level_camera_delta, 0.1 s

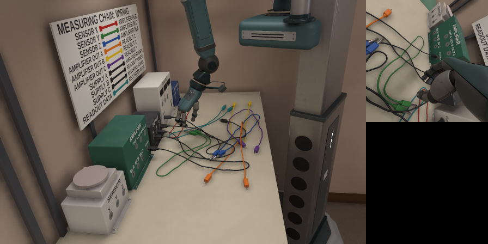R -21 477 977, -5 95 29, -78 14 -60, 29, tips 15 25 125, 24 68 126, 6 69 125. Base. Camera 567, -4 44 90, 100 9 0

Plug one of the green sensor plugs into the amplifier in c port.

R514510527490520507499t500500500m500500500 B500500500
